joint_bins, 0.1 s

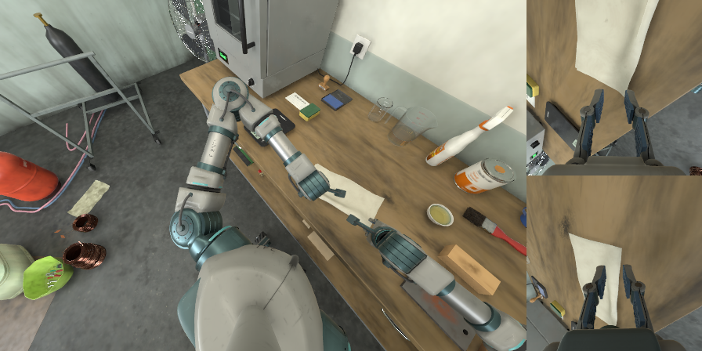R joints 95 53 -86 141 -117 86 -12, 423 -156 962, 51 8 -86, -84 -16 -51, 26. L joints 119 29 -108 133 -102 84 33, 411 96 970, 45 12 -88, -83 -30 -46, 32. Torso joints 305. Base. Camera 82 41 1588, 34 31 -89, 66 -75 0

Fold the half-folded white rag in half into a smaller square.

133 124 125 123 136 123 109 88 126 125 129 115 134 128 132 94 130 128 128 128
